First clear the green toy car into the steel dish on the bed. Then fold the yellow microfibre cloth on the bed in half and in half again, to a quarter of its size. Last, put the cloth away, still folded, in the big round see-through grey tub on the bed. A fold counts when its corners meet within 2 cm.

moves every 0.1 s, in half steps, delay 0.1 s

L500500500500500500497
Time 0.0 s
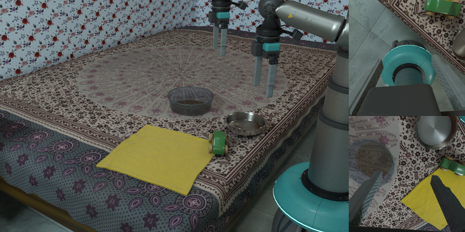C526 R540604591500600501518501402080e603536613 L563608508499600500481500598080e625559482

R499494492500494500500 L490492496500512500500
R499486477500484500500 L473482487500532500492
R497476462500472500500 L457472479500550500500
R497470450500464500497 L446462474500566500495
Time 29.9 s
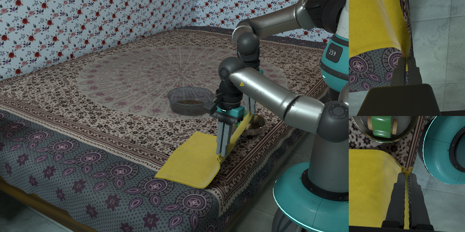C526 R561642539515599500589487456005e568587605 L530642475492600497581505442003e585596433

R442548528488502486500 L443546530498500516500
R446556526490500491500 L446554526497500514500
R448558526493500492500 L448558526498500512500
R452556524493500492500 L452556524497500510500
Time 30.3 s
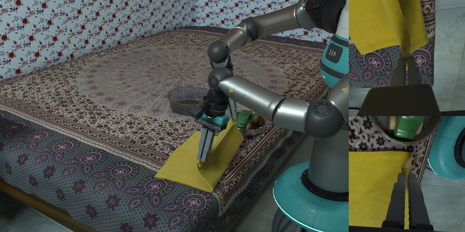C526 R548651546526596489586472457005e570588607 L517651481480598495580513441003e581598442

R455550523493500494500 L455548523499500509500
R459540521 L461540520
R462534518 L462534518
R466528516 L466526516
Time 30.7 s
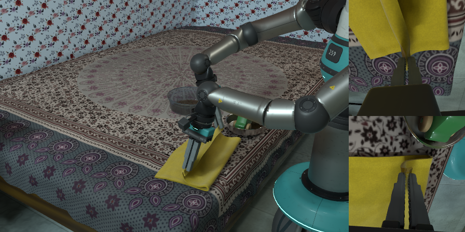C526 R540661550531594485584466459005e569591604 L508661485476597494579516441003e578600452

R469522515 L471522514
R482514509 L482514509
hold
R500500500
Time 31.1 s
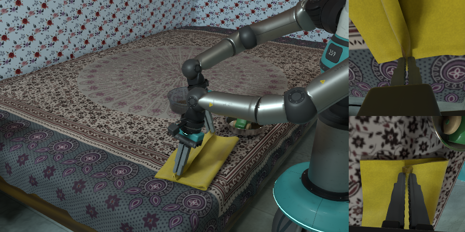C526 R532667554531594485584466459005e567593600 L501667489475597494579516441003e575599460

hold
R498500501 L498502501499500503500
R487500505499500498500 L485502506497500510500
R476502510 L473502513497500514515
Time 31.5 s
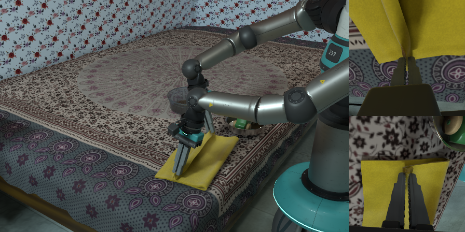C526 R532667554531594486585466459005e567593600 L501667489475597494579517441003e575599460

R478508509 L473508513496500512503
R486512508498500501514 L481510508499500507511
R491510504498500501513 L491508504
R494506502500500500515 L493500505501500502515
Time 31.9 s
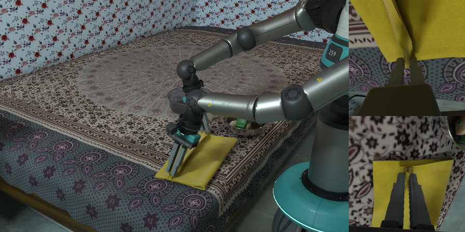C526 R528669556531594485584465459012e565593597 L496668491467594492577522441011e574599464

R493504503 L493498505
R488502507500500500511 L489498505502500504503
R473502513 L473498513504502516500
R458498519501500502503 L457494522506502526503
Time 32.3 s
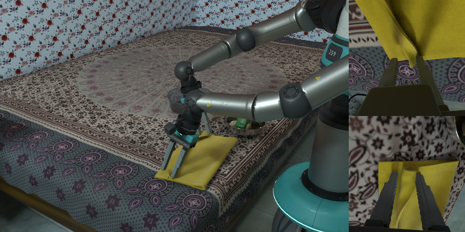C526 R526670557531594484584465459029e564594596 L494668492465594492577524441029e573598466

R456480520501498502500 L460478525507500523500
R464456517501494502500 L474456526506496515500
R480444510496478506500 L511448537513478501500
R496446502490458513500 L554454552524456490500
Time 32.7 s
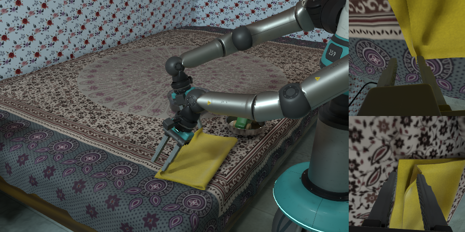C526 R518665560531594485585466461032e560591591 L486663497452587496573538443032e573598467

R507454495488446518500 L579464561528442484500
R510466492488442518504 L586472562529438482504
R508482494490440517500 L589484565527434480500
R507492495490438517505 L590494567524432479503
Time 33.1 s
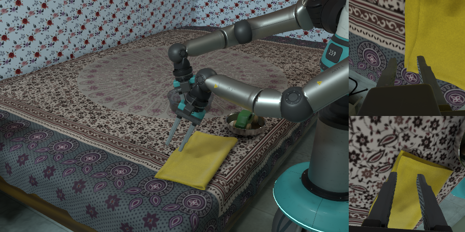C526 R518655560525596488597475497033e562587598 L501654509461592498591538483035e576602467

R507498495491438515500 L590500567521432478500
R506500493493440514500 L587502564520434479500
R504500494495460509500 L556502542512456487500e509508527
R502500499 L521502515504484494500e486484493
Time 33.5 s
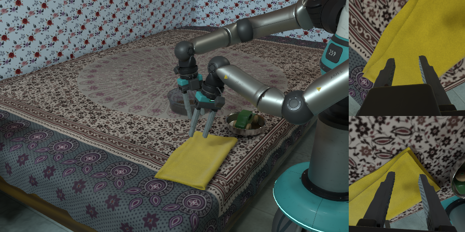C526 R519654559519598491591486538038e564586601 L518654522475597498592524530038e581608477

Le472470475
Le471464471
Le470462475
Le472460479
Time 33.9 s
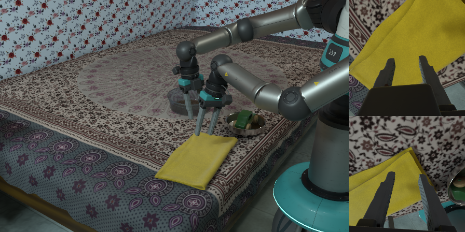C526 R520654558518598492586489549038e564586601 L523654526479598499589519542038e576603474

R501500497499490503503 L513500510502488495503e477464490
R505502496497466510500 L549500536508460488500e492488516
R507502495495444513506 L579502561510438483503e511516539
R507502495495438513500 L590502567509432479500
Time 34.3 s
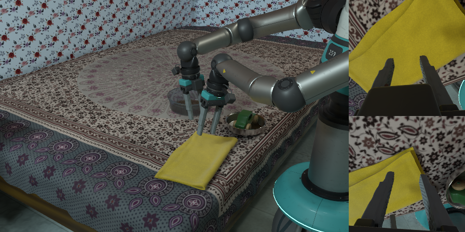C526 R520654558515599493580492559041e565586602 L527654529484599499583515554041e572597472

R507504495498444512500 L581502560507436480500
R506502493499456509500 L563502548503448486500
R503502497499468507500 L543500532501464491500
L521500515
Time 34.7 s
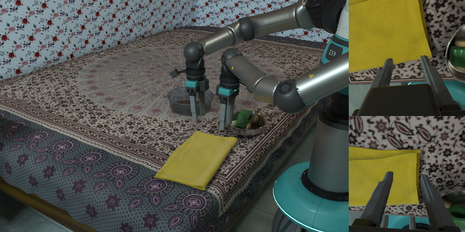C526 R521655557509599496550499586044e566586603 L544655542497600499551502586044e577602483

R500500500500498500505 L504500505501496497504
R500500500500500500500
hold
R500500500500500500497 L499500498500502500497
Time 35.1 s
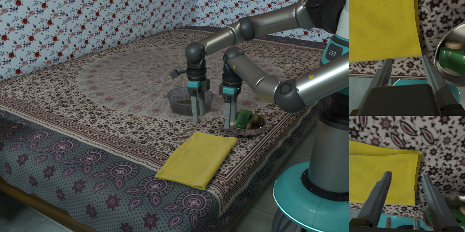C526 R521655557508600496544500590049e566586604 L547655544500600500544500590048e578603485

hold
L500500500500500500500
L500500500
hold
hold
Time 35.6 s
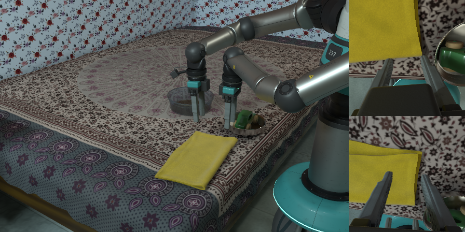C526 R521655557508600496544500590046e566586604 L547655544500600500544500590045e578603485

R504520498502498506500 L503522501500498500500
R506542498506496508500 L505542502500496500500
R507556497506496510500 L505554502501494502500
R505560496505496511500 L505558502
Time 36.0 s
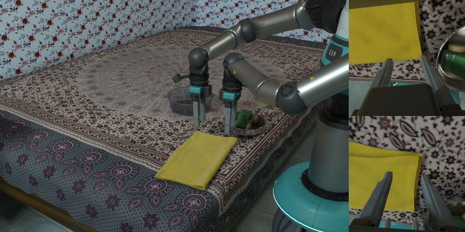C526 R522661556504600499542500591046e567588604 L547661544500600500543500590045e579605485

R504554498 L504554500500498500500
R500542500 L501542502
R500522500 L500522500
hold
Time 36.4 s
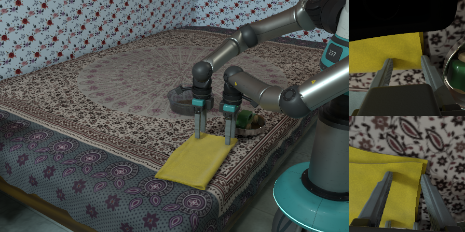C526 R523672556501600500541500591046e568592602 L548671545500600500541500591045e582608486

L500500500
R500500500
hold
R500504500 L500502500
R500506500 L500506500
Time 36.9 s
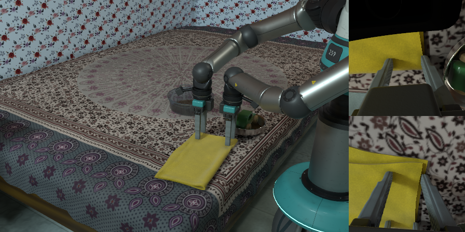C526 R523672556500600500541500591046e568593602 L548671545500600500541500591045e582608486

R500506500 L500506500
R500506500 L500506500
R500508500 L500506500
R500508500500500500490 L500506500500500500490
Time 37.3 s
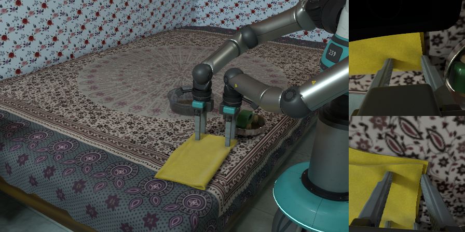C526 R523673556500600500541500591046e568593602 L548672545500600500541500591045e582608486

hold
R500506500
hold
R501508502502500499490 L502506499500500500490
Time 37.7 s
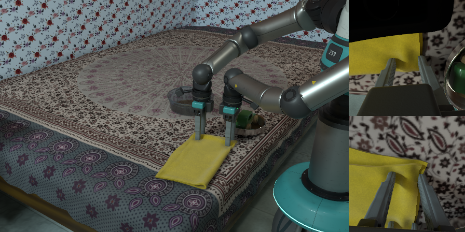C526 R523673556500600500541500591037e568593601 L548672545499600500541500591036e582608487

hold
hold
hold
R502506506502500499490 L501506497499500498490
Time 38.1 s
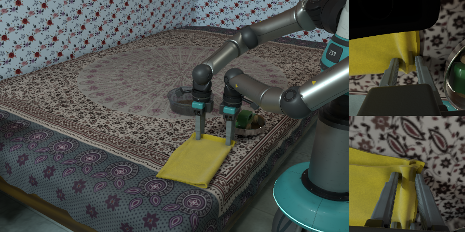C526 R522673555500600500541500591028e568593601 L548672545499600500541500591027e582608486

L501506497499500498490
L502506499499498498491
hold
R502508504 L502506499500500500507
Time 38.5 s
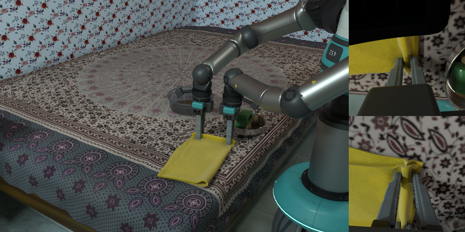C526 R522673556500600500541500591019e568593601 L548672545500600500541500591012e582608487

hold
hold
hold
R502506504502500499491 L501506497499500498491
hold
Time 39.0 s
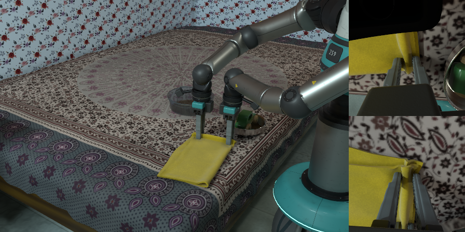C526 R522673556500600500541500591019e568593601 L548672545499600500541500591018e582608487

hold
R503508503500500500497 L501508497
hold
L501506497
